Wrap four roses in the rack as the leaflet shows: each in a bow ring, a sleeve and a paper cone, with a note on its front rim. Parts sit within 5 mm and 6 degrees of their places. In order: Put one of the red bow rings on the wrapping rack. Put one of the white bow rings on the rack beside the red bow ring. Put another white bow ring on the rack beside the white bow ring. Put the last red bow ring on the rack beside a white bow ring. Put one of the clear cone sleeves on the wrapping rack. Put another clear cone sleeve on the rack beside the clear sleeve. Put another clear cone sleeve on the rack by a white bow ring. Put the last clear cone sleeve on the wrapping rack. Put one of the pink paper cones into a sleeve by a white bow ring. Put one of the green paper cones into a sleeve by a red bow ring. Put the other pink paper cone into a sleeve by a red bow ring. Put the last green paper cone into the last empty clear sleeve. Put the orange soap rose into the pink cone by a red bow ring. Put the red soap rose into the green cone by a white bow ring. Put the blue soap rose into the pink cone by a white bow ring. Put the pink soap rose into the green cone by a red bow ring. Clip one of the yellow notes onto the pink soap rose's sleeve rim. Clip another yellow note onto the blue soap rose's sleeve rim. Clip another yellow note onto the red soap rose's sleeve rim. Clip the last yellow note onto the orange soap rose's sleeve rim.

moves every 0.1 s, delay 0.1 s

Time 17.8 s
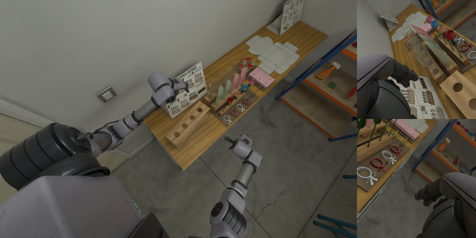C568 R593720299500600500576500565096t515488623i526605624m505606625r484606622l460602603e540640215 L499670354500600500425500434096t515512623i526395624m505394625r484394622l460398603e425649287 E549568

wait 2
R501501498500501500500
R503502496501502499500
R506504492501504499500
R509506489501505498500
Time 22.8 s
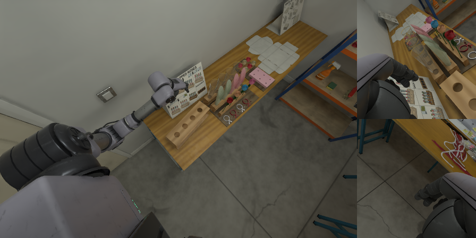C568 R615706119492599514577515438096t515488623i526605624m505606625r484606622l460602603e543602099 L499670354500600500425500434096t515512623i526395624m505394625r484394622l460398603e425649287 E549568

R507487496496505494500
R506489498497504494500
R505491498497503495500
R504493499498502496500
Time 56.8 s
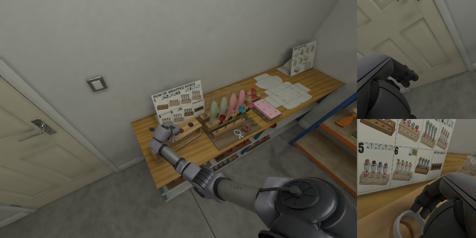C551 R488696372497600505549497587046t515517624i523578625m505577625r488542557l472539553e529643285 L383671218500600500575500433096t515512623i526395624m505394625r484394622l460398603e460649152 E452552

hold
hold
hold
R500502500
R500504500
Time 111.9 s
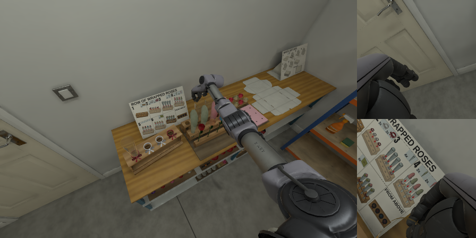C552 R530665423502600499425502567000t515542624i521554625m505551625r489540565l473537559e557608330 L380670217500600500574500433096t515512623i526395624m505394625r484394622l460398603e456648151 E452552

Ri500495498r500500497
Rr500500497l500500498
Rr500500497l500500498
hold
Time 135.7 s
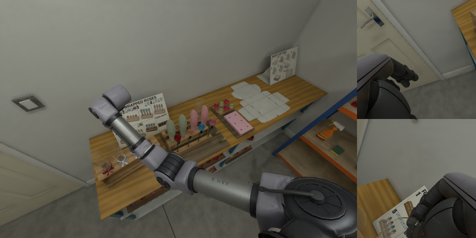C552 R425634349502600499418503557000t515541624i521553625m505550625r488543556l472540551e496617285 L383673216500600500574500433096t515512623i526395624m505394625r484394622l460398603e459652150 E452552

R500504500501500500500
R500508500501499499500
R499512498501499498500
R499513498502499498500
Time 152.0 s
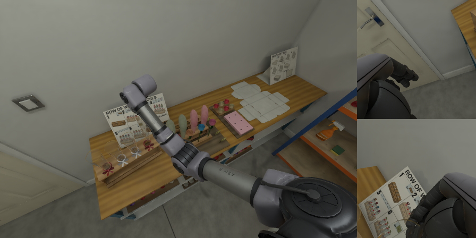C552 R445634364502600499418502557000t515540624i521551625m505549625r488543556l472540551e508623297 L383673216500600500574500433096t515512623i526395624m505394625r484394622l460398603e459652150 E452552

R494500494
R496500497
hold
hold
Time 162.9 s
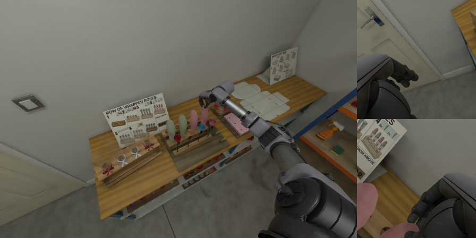C552 R543664404501600498440502580008t515534624i521558625m505557625r489540566l473538559e596619315 L383673216500600500574500433096t515512623i526395624m505394625r484394622l460398603e459652150 E452552

Rt500504500i500495500m500495500
Rt500504500i500495500m500495500
Rt500504500m500497500
Rt500501499i500498499m500499499
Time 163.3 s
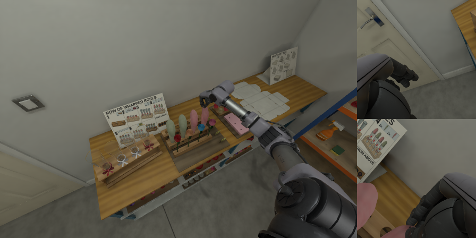C552 R543664404501600498440502580000t515538624i521553626m505552626r489540566l473538559e596619315 L383673216500600500574500433096t515512623i526395624m505394625r484394622l460398603e459652150 E452552

Rt501505498i500497498m500498498r500500499l500500499
Rt501510497i500495498m500496498r500500497l500500497
Rt501510497m500496498
Rr500500497l500500498
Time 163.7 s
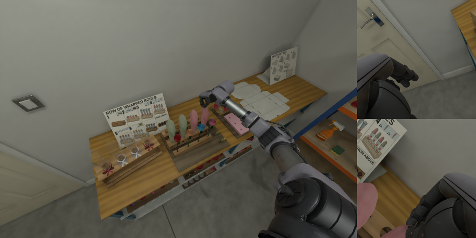C552 R543664404501600498440502580000t515539624i521552625m505551625r489540563l473538557e596619315 L383673216500600500574500433096t515512623i526395624m505394625r484394622l460398603e459652150 E452552

Ri500494498m500495498r500500497l500500498
Rl500500498
Rr500500497l500500498
hold
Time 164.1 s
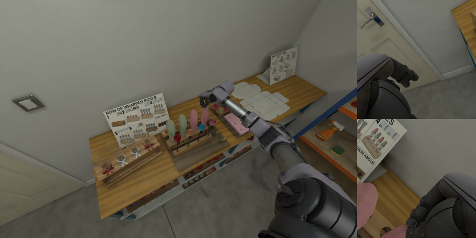C552 R543664404501600498440502580000t515539624i521552625m505551625r489540560l473538555e596619315 L383673216500600500574500433096t515512623i526395624m505394625r484394622l460398603e459652150 E452552

R500499500m500496498r500501497l500501498
R500496501
R500493501
R500489500r500501499l500501498
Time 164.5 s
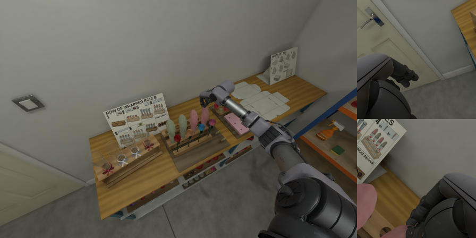C552 R543663405501600498440502580000t515539624i521552625m505550625r488541557l473539553e596618315 L383673216500600500574500433096t515512623i526395624m505394625r484394622l460398603e459652150 E452552

R500487499
R500484499
R500481500
R500477500
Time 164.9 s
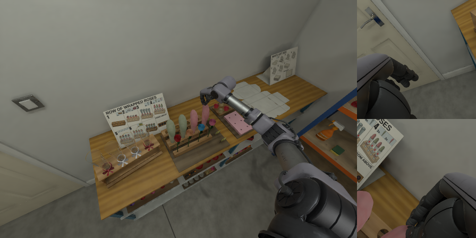C552 R543656404501600498440502580000t515539624i521552625m505550625r488542556l472539551e599614317 L383673216500600500574500433096t515512623i526395624m505394625r484394622l460398603e459652150 E452552

R500473501
R500470501
R500469501
R497468502
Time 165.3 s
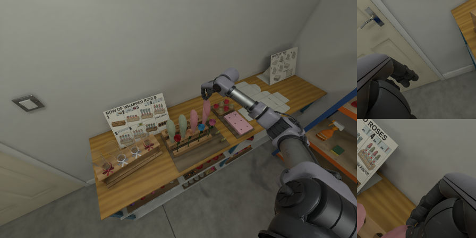C552 R543646405501600498440502580000t515539624i521552625m505550625r488542556l472539551e601609318 L383673216500600500574500433096t515512623i526395624m505394625r484394622l460398603e459652150 E452552

R493468505
R487470509
R482472513
R478474515500499499500
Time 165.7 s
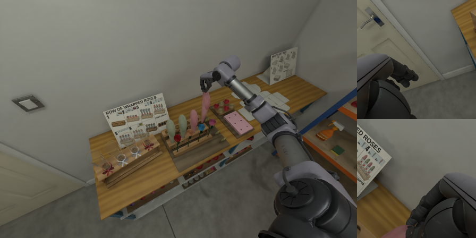C552 R539632407501600498440502580000t515539624i521552625m505550625r488542556l472539551e596608322 L383673216500600500574500433096t515512623i526395624m505394625r484394622l460398603e459652150 E452552

R475474516
R473475514500499500500
R471475510500499500500
R469476503
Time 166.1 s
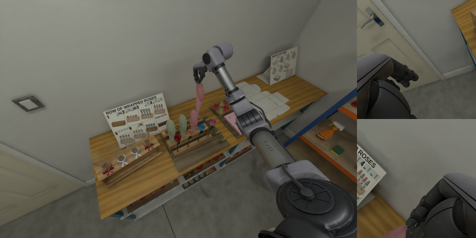C552 R528621414500600497438502579000t515539624i521552625m505550625r488542556l472539551e572609329 L383673216500600500574500433096t515512623i526395624m505394625r484394622l460398603e459652150 E452552

R467478496501499499500
R466480489
R465480484500499500500
R465481481
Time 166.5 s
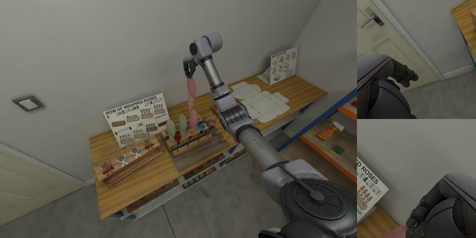C552 R514611411501600498438502578000t515539624i521552625m505550625r488542556l472539551e555606331 L383673216500600500574500433096t515512623i526395624m505394625r484394622l460398603e459652150 E452552

R466482481500499500500
R466483480
R465482480
R465482481499499500500
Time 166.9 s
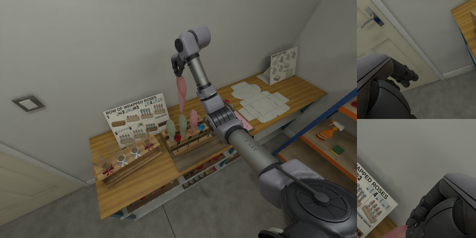C552 R499604403501600498437502577000t515539624i521552625m505550625r488542556l472539551e542605329 L383673216500600500574500433096t515512623i526395624m505394625r484394622l460398603e459652150 E452552

R466482481
R467482480500499499500
R466483480
R465483480500499500500
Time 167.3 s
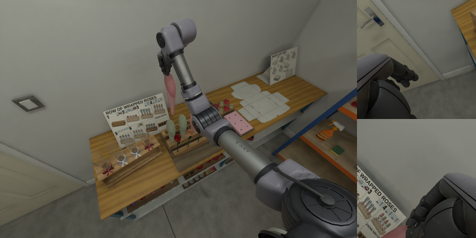C552 R482595393501600498436502577000t515539624i521552625m505550625r488542556l472539551e524601324 L383673216500600500574500433096t515512623i526395624m505394625r484394622l460398603e459652150 E452552

R466485480
R466486478500499500500
R466488477
R466490477
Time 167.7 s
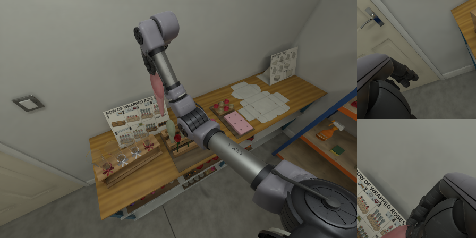C552 R470589385501600498435502576000t515539624i521552625m505550625r488542556l472539551e514597320 L383673216500600500574500433096t515512623i526395624m505394625r484394622l460398603e459652150 E452552

R466492477500499500500
R466495475
R466496474
R468498474
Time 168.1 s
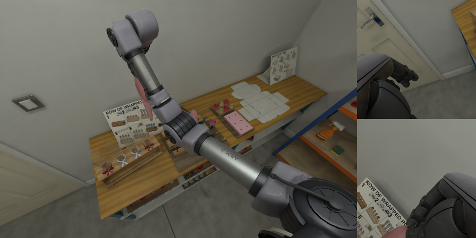C552 R455586375501600498434502575000t515539624i521551625m505550625r488542556l472539551e503594312 L383673216500600500574500433096t515512623i526395624m505394625r484394622l460398603e459652150 E452552

R468499474500499500500
R468499474
R469499475
R469500475
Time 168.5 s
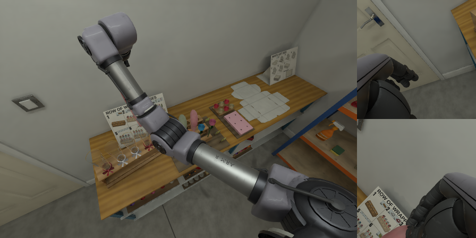C552 R441586364501600498434502575000t515539624i521551625m505550625r488542556l472539551e495592303 L383673216500600500574500433096t515512623i526395624m505394625r484394622l460398603e459652150 E452552

R472501478500499500500
R476502480
R480503483
R484506487
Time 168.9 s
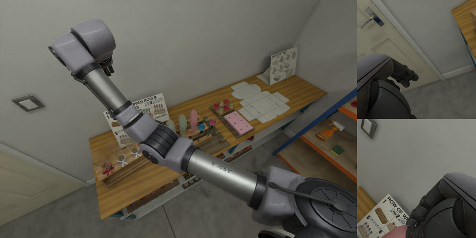C552 R430586354502600498433502574000t515539624i521551625m505550625r488542556l472539551e488590295 L383673216500600500574500433096t515512623i526395624m505394625r484394622l460398603e459652150 E452552

R489509491
R495511495
R498509498
R500505500
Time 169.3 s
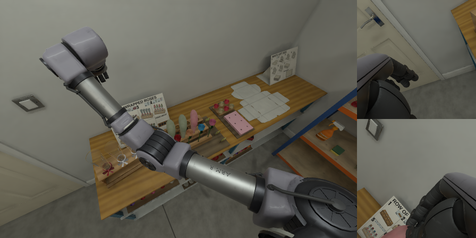C552 R426590351502600498433502574000t515539624i521551625m505550625r488542556l472539551e487591291 L383673216500600500574500433096t515512623i526395624m505394625r484394622l460398603e459652150 E452552

R500501500
hold
hold
R500503500
R500507500
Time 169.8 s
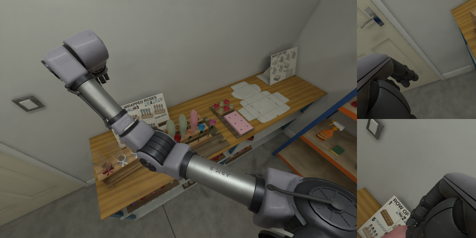C552 R426591351501600498433502574000t515539624i521551625m505550625r488542556l472539551e487592291 L383673216500600500574500433096t515512623i526395624m505394625r484394622l460398603e459652150 E452552

R500511499
R500513499
R500517500501500500500
R500521500
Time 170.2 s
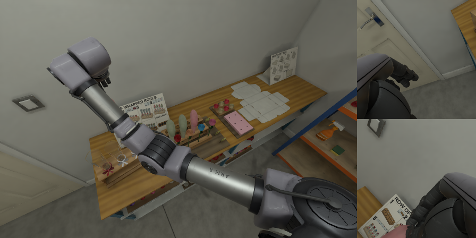C552 R426597351501600499433502574000t515539624i521551625m505550625r488542556l472539551e487596289 L383673216500600500574500433096t515512623i526395624m505394625r484394622l460398603e459652150 E452552

R500524500
R499526500
R500528500
R500528500
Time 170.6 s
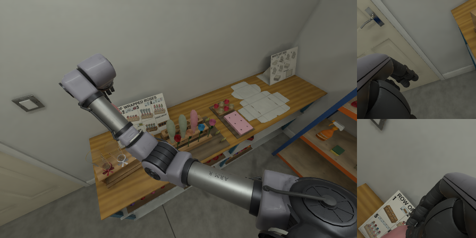C552 R426606351501600499433502574000t515539624i521551625m505550625r488542556l472539551e489602288 L383673216500600500574500433096t515512623i526395624m505394625r484394622l460398603e459652150 E452552

R500528500
R500528500
R500528500500500501500
R500528500
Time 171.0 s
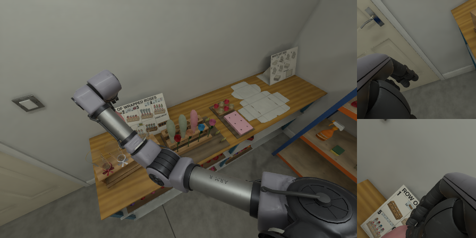C552 R426620351501600499433502574000t515539624i521551625m505550625r488542556l472539551e491611285 L383673216500600500574500433096t515512623i526395624m505394625r484394622l460398603e459652150 E452552

R500528500
R500528500
R500528500
R501527500
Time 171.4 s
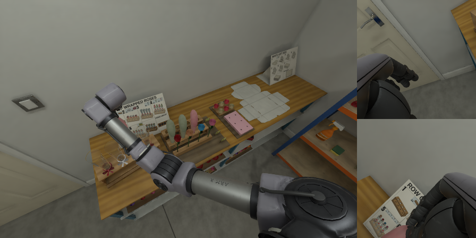C552 R426630351501600499433501574000t515539624i521551625m505550625r488542556l472539551e493615283 L383673216500600500574500433096t515512623i526395624m505394625r484394622l460398603e459652150 E452552

R501524500
R500522500
R500519500
R500516499
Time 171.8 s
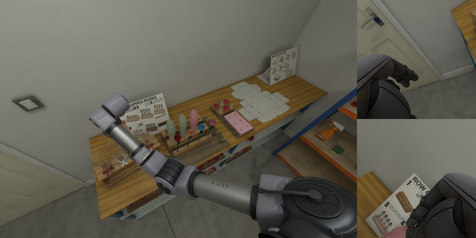C552 R426641351501600499433501574000t515539624i521551625m505550625r488542556l472539551e496621281 L383673216500600500574500433096t515512623i526395624m505394625r484394622l460398603e459652150 E452552

R500511499
R499508500
R499504500
hold
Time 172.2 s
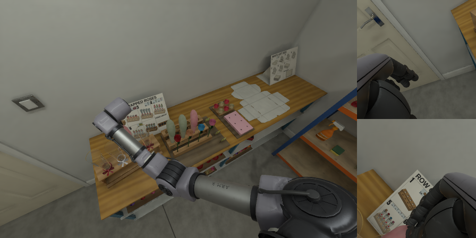C552 R426645351501600499433501574000t515539624i521551625m505550625r488542556l472539551e497622281 L383673216500600500574500433096t515512623i526395624m505394625r484394622l460398603e459652150 E452552

hold
hold
R500501500t500509497m500497499r500501499l500501500
R500503500
R500505501
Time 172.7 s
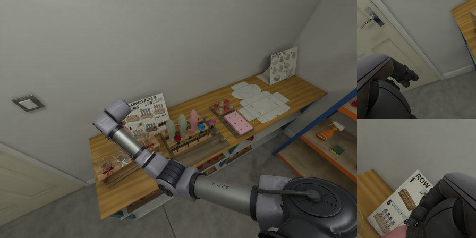C552 R426645351501600499433501574000t515539624i521551625m505551625r488543556l472540551e497622281 L383673216500600500574500433096t515512623i526395624m505394625r484394622l460398603e459652150 E452552

R500505501
R500505500
R501506500
R501506500
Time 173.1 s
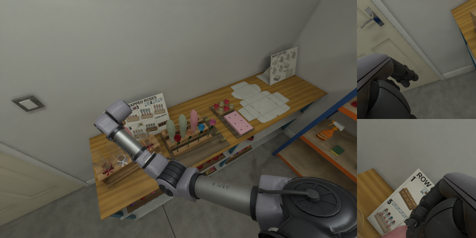C552 R426647351501600499433501574000t515539624i521551625m505551626r488543555l472540551e497623281 L383673216500600500574500433096t515512623i526395624m505394625r484394622l460398603e459652150 E452552

R500506500
R500506500
R500505500
R500505500
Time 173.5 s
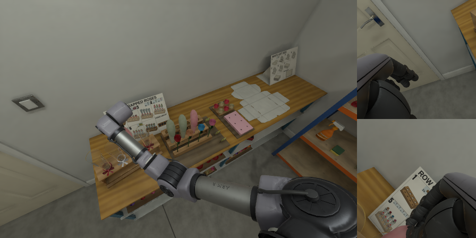C552 R426650351501600499433501574000t515539624i521551625m505551626r488543555l472540551e498624280 L383673216500600500574500433096t515512623i526395624m505394625r484394622l460398603e459652150 E452552

R500505500
R500506500
R500506500
R500506500
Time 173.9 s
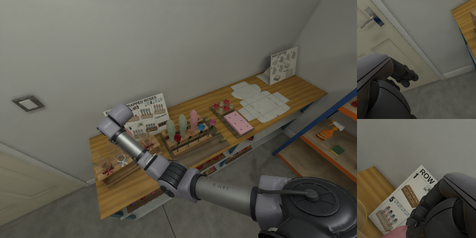C552 R426652351501600499433501574000t515539624i521551625m505551626r488543555l472540551e498624280 L383673216500600500574500433096t515512623i526395624m505394625r484394622l460398603e459652150 E452552

R500505501
R500505501
R500505500
R500506499
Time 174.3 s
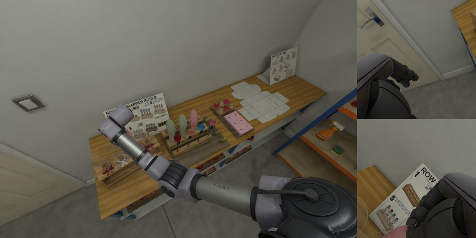C552 R426655351501600499433501574000t515539624i521551625m505551626r488543555l472540551e499625280 L383673216500600500574500433096t515512623i526395624m505394625r484394622l460398603e459652150 E452552

R500506500
R500506500
R500505500t502509497m500496497
R501506500
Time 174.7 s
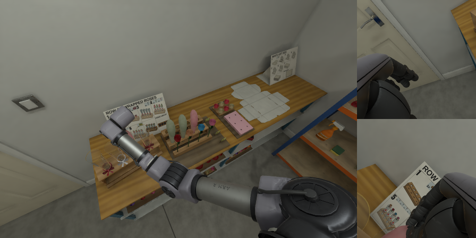C552 R426657351501600499433501574000t515539624i521551625m505551626r488543555l472540551e499625280 L383673216500600500574500433096t515512623i526395624m505394625r484394622l460398603e459652150 E452552

R501506500
R500506500
R499505500
R500505500
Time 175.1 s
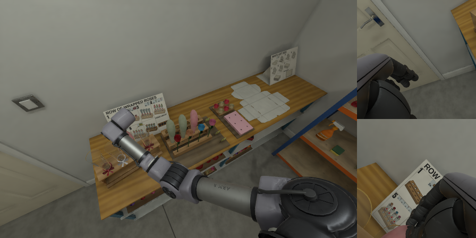C552 R426660351501600499433501574000t515539624i521551625m505551625r488543555l472540551e500626280 L383673216500600500574500433096t515512623i526395624m505394625r484394622l460398603e459652150 E452552

R500505500
R500505500
R500505500
R501500500
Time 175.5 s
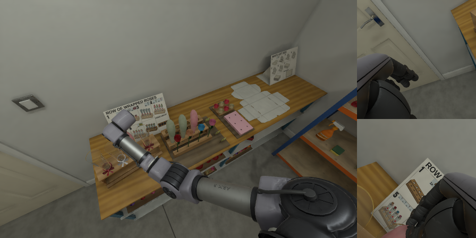C552 R426661351501600499433501574000t515539624i521551625m505550625r488543555l472540551e500626279 L383673216500600500574500433096t515512623i526395624m505394625r484394622l460398603e459652150 E452552

R501499499
hold
hold
Rt501509497m500497499
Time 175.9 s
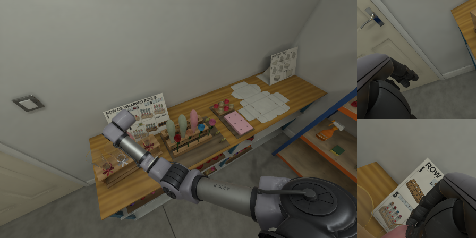C552 R426661351501600499433501574000t515540624i521552625m505551625r488543555l472540551e500626279 L383673216500600500574500433096t515512623i526395624m505394625r484394622l460398603e459652150 E452552

hold
Rt500504499i500497499m500498500
Rt501500500i500499500m500500499
Rt500499500i500501500m500500499
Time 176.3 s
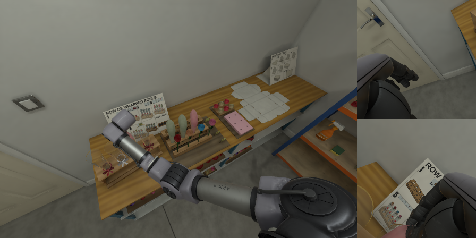C552 R426661351501600499433501574000t515538624i521552626m505551625r488543555l472540551e500626279 L383673216500600500574500433096t515512623i526395624m505394625r484394622l460398603e459652150 E452552

Rm500501500
Rt500499500i500501500m500501500
Ri500502500m500502500
Rt500495500i500505500m500505500r500500501
Rt500492500i501511500m500510500r500498505l500499504
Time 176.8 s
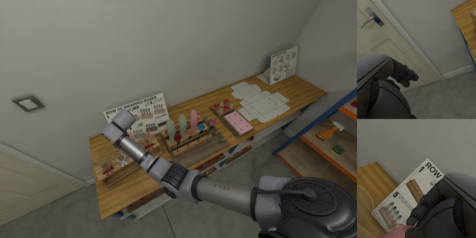C552 R426661351501600499433501574003t515536624i521555626m505554625r488543556l472540551e500626279 L383673216500600500574500433096t515512623i526395624m505394625r484394622l460398603e459652150 E452552

Rt500490500i501511500m500511500r500499505l501497505
Rt500494500r500499505l501498506
Rt500498500r500499505l500499504
Rr500499504l500500503
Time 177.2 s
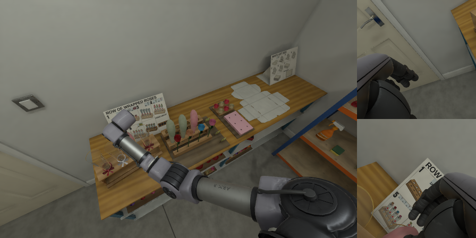C552 R426661351501600499433501574022t515528624i522565626m505565625r488542562l473538557e500626279 L383673216500600500574500433096t515512623i526395624m505394625r484394622l460398603e459652150 E452552

R500499500r500499503
hold
R500496500
R500492500r500500501
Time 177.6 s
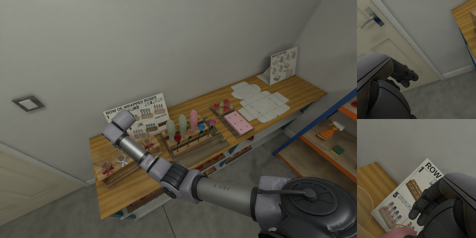C552 R426661351501600499433501574023t515528624i522566626m505565625r489540565l473538559e500626279 L383673216500600500574500433096t515512623i526395624m505394625r484394622l460398603e459652150 E452552

R500488500
R500485500
R503482501
R508480503
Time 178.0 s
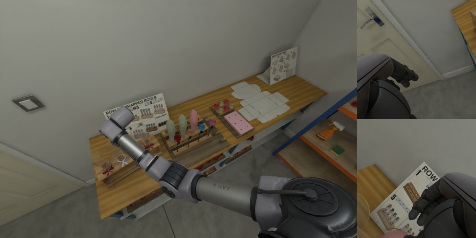C552 R426654351500600499433501574023t515528624i522566626m505565625r489540566l473538559e499625280 L383673216500600500574500433096t515512623i526395624m505394625r484394622l460398603e459652150 E452552

R518484508500501499500
R529491513
R538498517500502500500
R543500519
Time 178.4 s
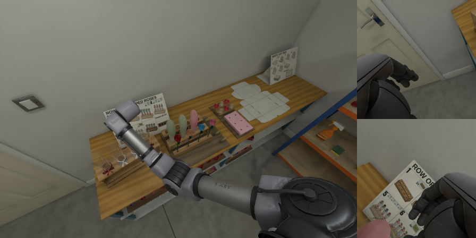C552 R435650355501600499434501575023t515528624i522566626m505565625r489540566l473538559e502627282 L383673216500600500574500433096t515512623i526395624m505394625r484394622l460398603e459652150 E452552

R544500519499502500500
R545500519499502499500
R544500519500502499500
R545499520500502500500
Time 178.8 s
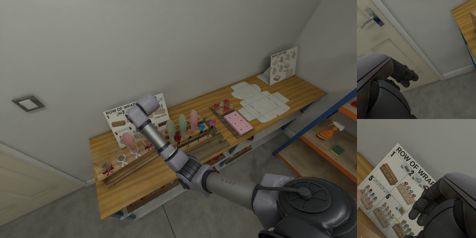C552 R454650363501600499436502577023t515528624i522566626m505565625r489540566l473538559e513634288 L383673216500600500574500433096t515512623i526395624m505394625r484394622l460398603e459652150 E452552

R544499520499502500500
R545500520499502500500
R545501519500502500500
R545501519500503500500
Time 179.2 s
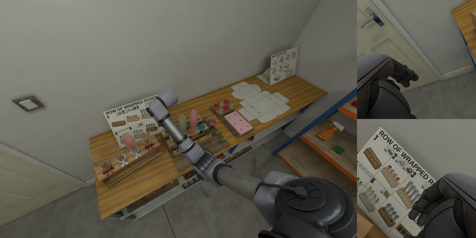C552 R474650371501600498438502579023t515528624i522566626m505565625r489540566l473538559e529639296 L383673216500600500574500433096t515512623i526395624m505394625r484394622l460398603e459652150 E452552

R546501519
R544500519500502500500
R542501519500502500500
R539503518500502500500
